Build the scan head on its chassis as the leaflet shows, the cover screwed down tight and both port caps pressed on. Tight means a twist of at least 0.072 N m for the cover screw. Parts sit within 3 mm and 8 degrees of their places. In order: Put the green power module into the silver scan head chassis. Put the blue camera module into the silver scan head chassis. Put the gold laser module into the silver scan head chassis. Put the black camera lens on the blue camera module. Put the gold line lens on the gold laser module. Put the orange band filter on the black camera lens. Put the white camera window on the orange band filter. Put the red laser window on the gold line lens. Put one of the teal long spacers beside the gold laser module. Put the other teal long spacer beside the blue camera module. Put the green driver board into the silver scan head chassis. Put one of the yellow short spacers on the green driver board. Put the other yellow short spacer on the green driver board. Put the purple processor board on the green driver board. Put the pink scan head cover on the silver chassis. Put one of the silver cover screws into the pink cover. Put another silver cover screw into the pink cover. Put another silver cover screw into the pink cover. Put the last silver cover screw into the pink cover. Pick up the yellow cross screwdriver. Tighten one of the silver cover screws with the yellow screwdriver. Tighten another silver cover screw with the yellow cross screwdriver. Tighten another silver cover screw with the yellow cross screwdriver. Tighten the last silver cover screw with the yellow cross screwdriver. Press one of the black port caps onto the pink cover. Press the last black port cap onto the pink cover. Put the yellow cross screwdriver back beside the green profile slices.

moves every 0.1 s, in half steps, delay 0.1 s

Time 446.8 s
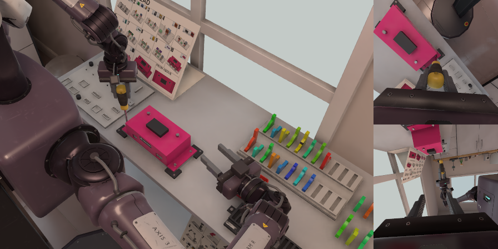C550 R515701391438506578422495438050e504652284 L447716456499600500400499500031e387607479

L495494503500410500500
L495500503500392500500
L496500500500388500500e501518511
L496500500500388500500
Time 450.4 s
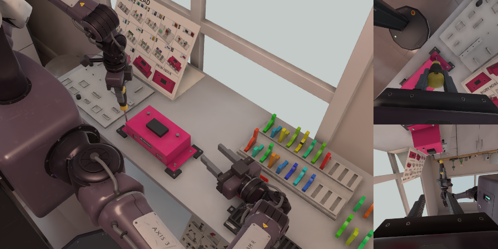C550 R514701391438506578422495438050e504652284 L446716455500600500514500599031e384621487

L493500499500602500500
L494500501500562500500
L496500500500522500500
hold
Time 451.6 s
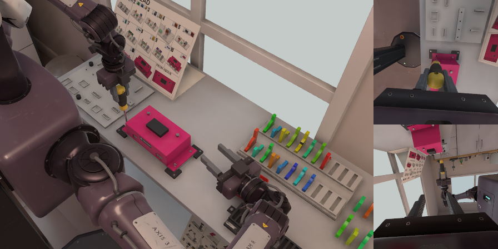C550 R514701391438506578422496438050e504652284 L446716455500600500571500571031e384619486

L496500500500590500500
L496500502500608500500
L495500503500602500500e502484492
L495500503500564500500
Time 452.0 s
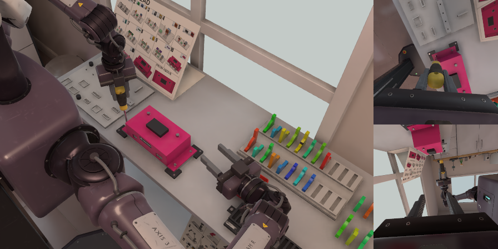C550 R514701391438506578422496438050e504652284 L446716455500600500597500524031e384616485

L496500500
hold
hold
L496500500500496500500
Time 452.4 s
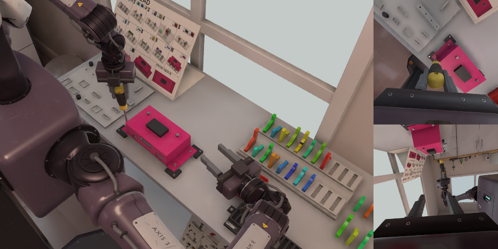C550 R514701391438506578422496438050e504652284 L446716455500600500600500496031e384615484

L496500500500492500500
L497500499500494500500
hold
hold
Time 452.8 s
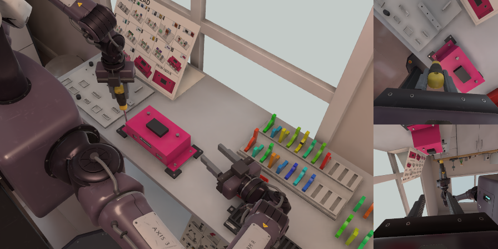C550 R514701391438506578422496438050e504652284 L446716455500600500600500500031e384615484

L496500502500544500500
L496500502500590500500e504486491
L496500502500608500500
L496500502502602499500
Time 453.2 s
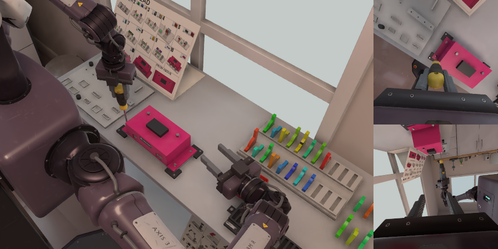C550 R514701391438506578422495438050e504652284 L446716456500600499595500468031e384614483

L496500502500566500500
L498500501500524500500
hold
hold
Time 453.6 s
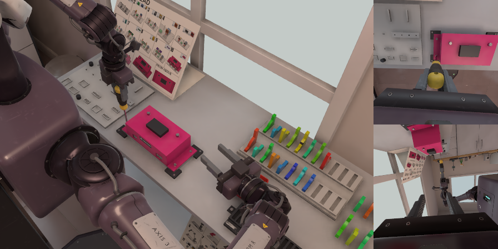C550 R514701391438506578422496438050e504652284 L446716456500600499569500427031e384612482

L497500499502498499500
L497500499502494499500
L496500502500494500500
L496500502
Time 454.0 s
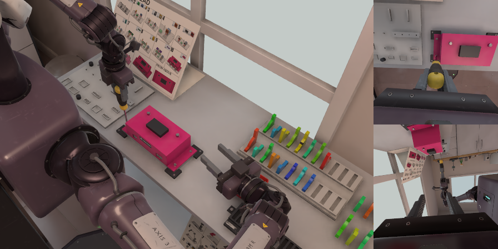C550 R514701391438506578422496438050e504652284 L446716456500600500570500429031e385612482

hold
hold
L497484499e499486494
L497470499502496499500
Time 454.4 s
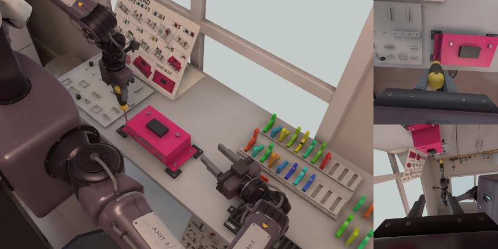C550 R514701391438506578422496438050e504652284 L446716456500600499571500430031e384612482

L501472502502484499500
L503486505500466500500
L507494512500434500500
L512498514500408500500e508514507
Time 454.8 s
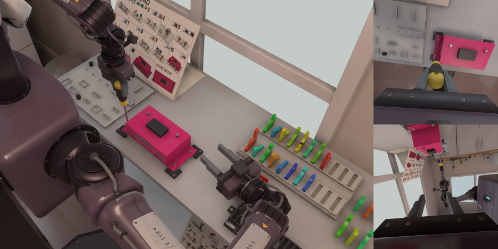C550 R514701391438506578422496438050e504652284 L446711457500600500580500440031e383610482

L514500518500396500500e510512506
L513500516500392500500e511516508
L515498515500392500500e510518510
L515498515500392500500e512518510
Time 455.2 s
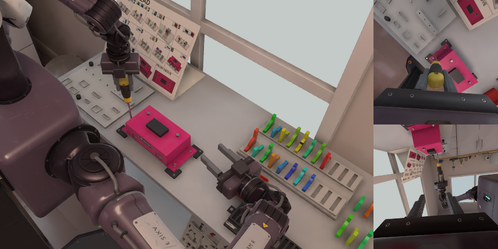C550 R515701391438506578422496438050e504652284 L450712460500600500599500511031e384613483

L513498516500392500500e511518508
L513498516500392500500e511518508
L513498516500392500500e513518507
L515500515500392500500e513518507
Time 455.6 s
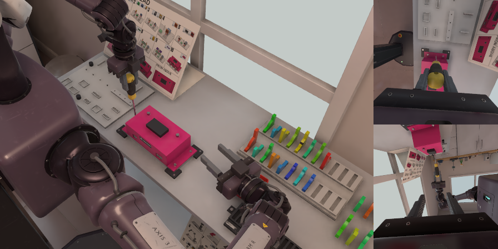C550 R514701391438506578422495438050e504652284 L453711464500600500559501580031e386617485

L513500516500392500500e513506500
L515498515502392499500e513496495
L515502515502392499500e515506499
L512506514500400500500e514516504
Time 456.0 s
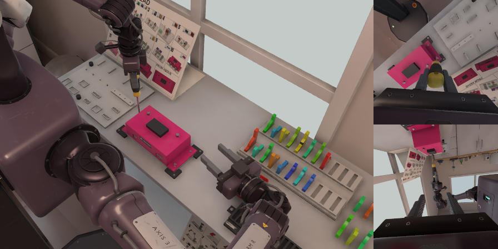C550 R514701391438506578422495438050e504652284 L457712467500600500481500598031e389619485

L508508511499428498500e510516506
L504508507499456498500
L499504503500480500500
L496500500500494500500
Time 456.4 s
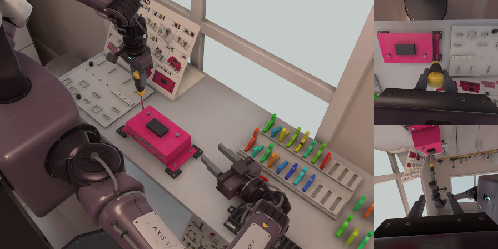C550 R515701391438506578422495438050e504652284 L460713469500600500432501573031e390622486

hold
hold
L497500499
L495502498
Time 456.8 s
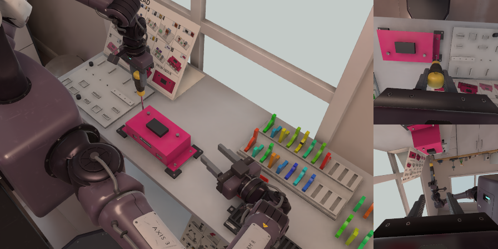C550 R514701391438506578422496438050e504652284 L460714469500600500430500571031e390622486

L495502498501500502500
L496502500
L497506499
L497508499
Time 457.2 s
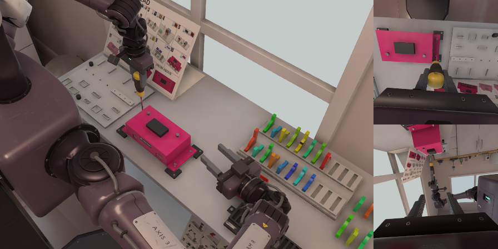C550 R514701391438506578422495438050e504652284 L460714469499600500430500571031e391622486

hold
hold
L495500498500548500500
L494500497500596500500e504484491
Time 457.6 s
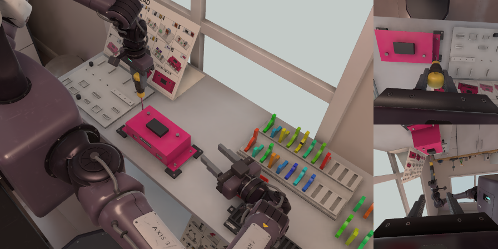C550 R514701391438506578422496438050e504652284 L460715469500600500430500571031e391623487

L494500497500612500500
L494500497498614501500e507476487
L495500498498614501500
L495500498498614501500
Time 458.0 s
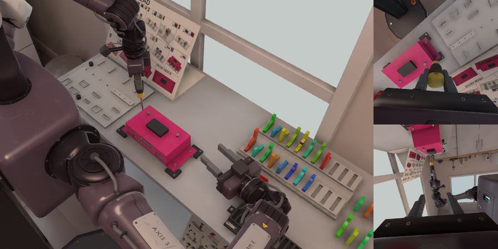C550 R514701391438506578422496438050e504652284 L459715469500600500501500600031e391619485

L493500499500614500500e509480486
L493500499500614500500
L494500501500614500500
L494500501501614502500e508494494
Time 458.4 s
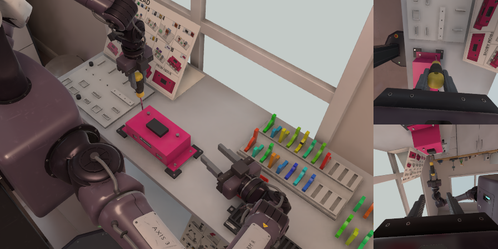C550 R514701391438506578422496438050e504652284 L459715469500600500577500564031e391614482

L495500503501614502500
L496500502499614503500e507502501
L497500504500614500500
L495500503500612500500e504506503
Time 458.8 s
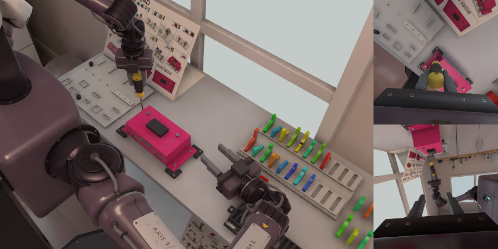C550 R514701391438506578422496438050e504652284 L459715469500600500598500483031e392613481

L496502502500614500500
L499502503500614500500e508502498
L499502503500614500500e508502498
L499502503500614500500e505506502
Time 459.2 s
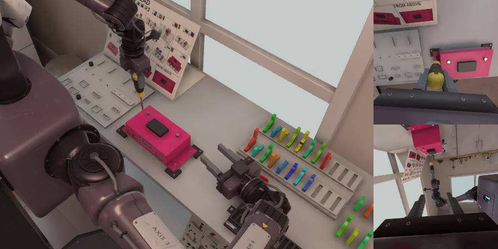C550 R514701391438506578422496438050e504652284 L459715470500600500551500414031e392613481

L500502500500614500500
L500502500500614500500e508498498
L500502500499614498500e505506502
L500500500499604498500
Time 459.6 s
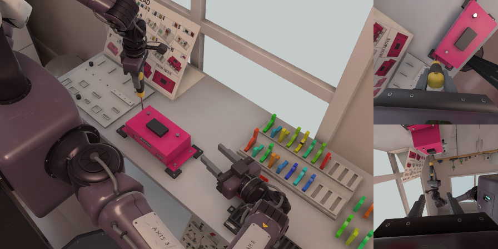C550 R514701391438506578422496438050e504652284 L459715470499600500467500405031e393612481

L497492499499560498500
L495484498500506500500
L495486498500448500500
L495494498500408500500
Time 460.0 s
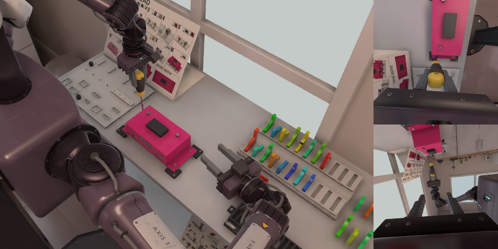C550 R515701391438506578422495438050e504652284 L459714470500600500430500429031e392611480

L496498500500392500500
L496500500500388500500
L495500498502388499500e499520512
L495500498502388499500e500508504
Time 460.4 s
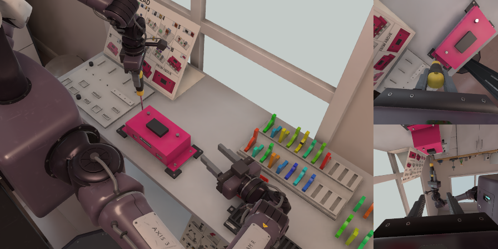C550 R514701391438506578422496438050e504652284 L459713470499600500499500400031e391616484

L496498497500388500500
L496498497500386500500e504516507
L496498497500388500500
L498500496500388500500
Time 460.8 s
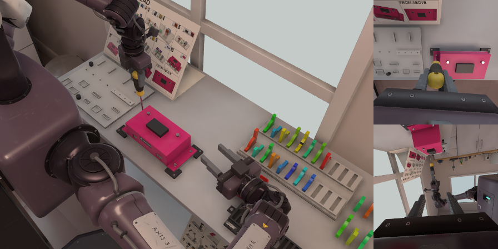C550 R514701391438506578422496438050e504652284 L459714469500600500575500434031e390619485

L497500499500388500500e505498497
L499498498500388500500
L498498496502388499500e506500499
L499500498500386500500e507496496
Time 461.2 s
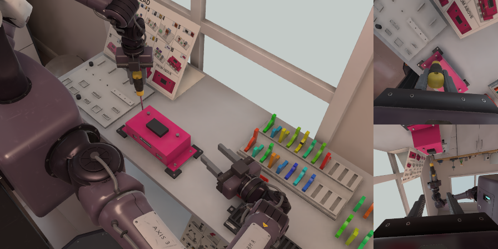C550 R514701391438506578422495438050e504652284 L459714469500600500599500513031e390621486

L500498500500386500500
L498498501500388500500e506502499
L498500501500388500500e505496497
L499500498500388500500
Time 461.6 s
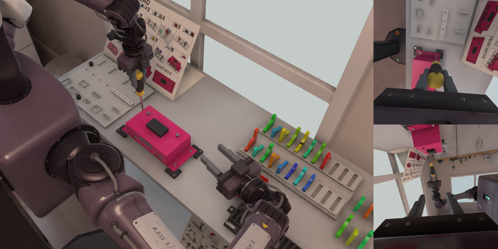C550 R514701391438506578422495438050e504652284 L459714469500600500555500583031e391621486

L498500501500388500500e505496497
L498498501500388500500
L498498501500388500500e502510504
L496500502500394500500
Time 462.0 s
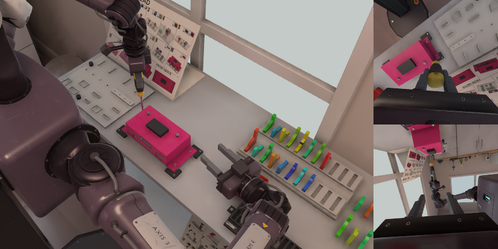C550 R514701391438506578422496438050e504652284 L460714469500600500473500596031e391621486

L496500502500434500500
L497498499500478500500
L497498499
hold
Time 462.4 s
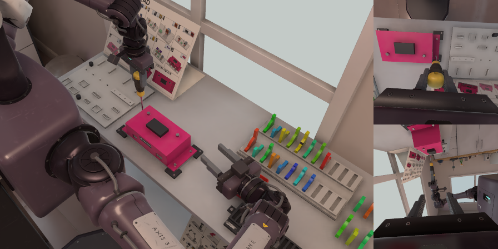C550 R514701391438506578422495438050e504652284 L460714469499600500430500571031e391623487

hold
L496506500501500497500
L496510500501506497500
L495508498500546500500
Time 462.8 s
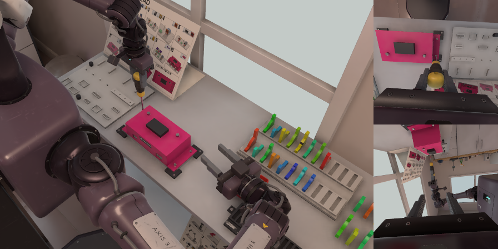C550 R515701391438506578422496438050e504652284 L460715469500600500430500572031e391624487

L496502497500590500500e507482492
L495500496500610500500
L494500497500614500500
L494500497500614500500e505478488
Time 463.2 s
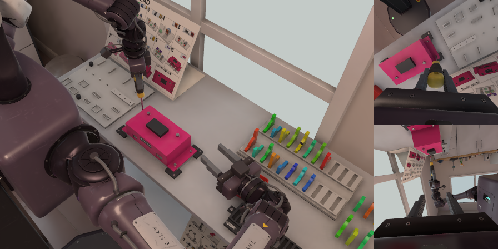C550 R514701391438506578422496438050e504652284 L459715469500600500489500599031e391621486

L493500499500614500500
L493500499500614500500
L494500501500614500500e507478487
L494502501501614502500
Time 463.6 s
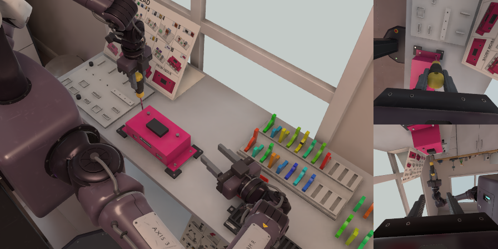C550 R514701391438506578422496438050e504652284 L459715469501600500569499572031e391617484

L496502502501614502500
L495502503501614502500e506496494
L495502503500614500500
L496502505500614500500e504504503
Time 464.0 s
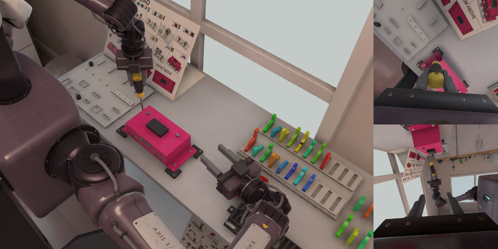C550 R515701391438506578422495438050e504652284 L459715469500600500600500494031e391613482

L497502504500614500500
L497502504502612499500e504508503
L499502503502612499500
L499502503502614499500e505504502
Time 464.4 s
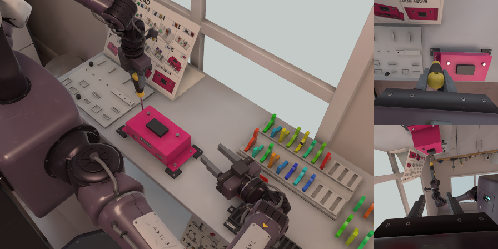C550 R514701391438506578422495438050e505652284 L458715470500600500560500420031e391613482

L499502503502614499500
L501502502500614500500e506502499
L501502502500614500500e505506502
L500502500502614499500e504506503
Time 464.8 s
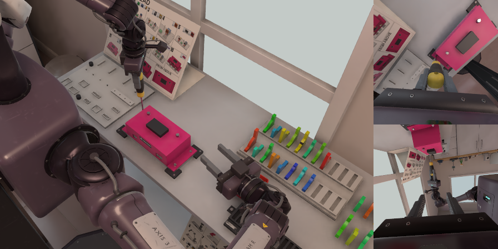C550 R514701391438506578422495438050e505652284 L459716470500600500478500402031e392613481

L500500500499604498500e502506504
L497492499499560498500
L496484500499506498500
L495486498500448500500
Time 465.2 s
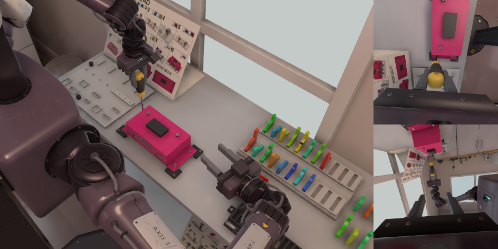C550 R515701391438506578422495438050e504652284 L459715470500600500428500430031e392613481

L495494498500406500500
L496498500500392500500
L496500500500390500500
L495500498500388500500e501512506
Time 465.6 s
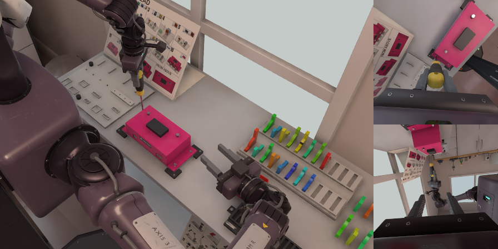C550 R514701391438506578422496438050e504652284 L459713470500600500488500401031e390616484

L495500498500386500500
L495498496500388500500e503512505
L496498497500388500500
L498498496500388500500
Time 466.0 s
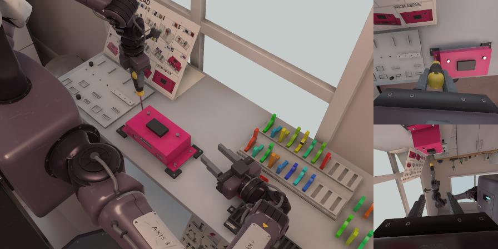C550 R514701391438506578422496438050e504652284 L458714469500600500567500426031e390619485

L496500497500388500500e504502500
L497500499500386500500e504492495
L499498498500388500500
L499498498500388500500e506500499
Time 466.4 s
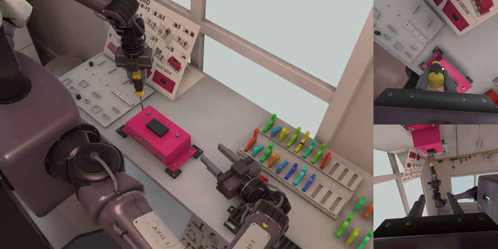C550 R514701391438506578422495438050e504652284 L459714469500600500600500503031e390621486

L499500498500386500500
L499500498500386500500e505506502
L500500500499388498500e505496497
L498498501500388500500
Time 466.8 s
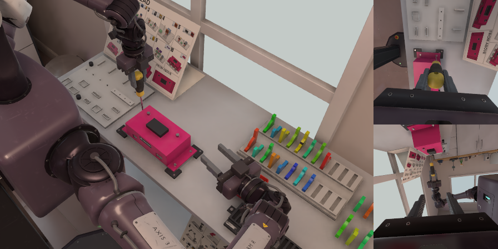C550 R514701391438506578422495438050e504652284 L459714469500600500563500577031e390622486

L497498499500388500500e505498497
L498500501500388500500e504494495
L498498501499388498500
L498498501499386498500e501516506
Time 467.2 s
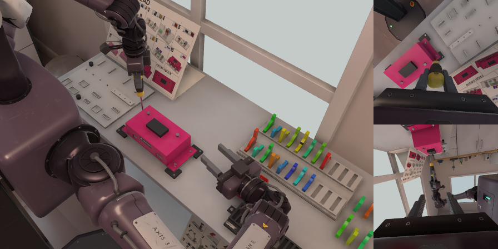C550 R514701391438506578422496438050e504652284 L459714469500600500484500599031e391621486

L498500501500394500500
L496500502500436500500
L498500501500478500500
L497498499
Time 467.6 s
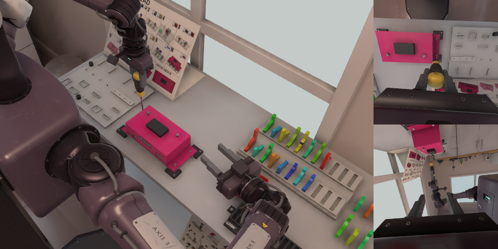C550 R514701391438506578422495438050e504652284 L460714469500600500430500571031e390624487

hold
hold
L496504500
L496508500499508498500
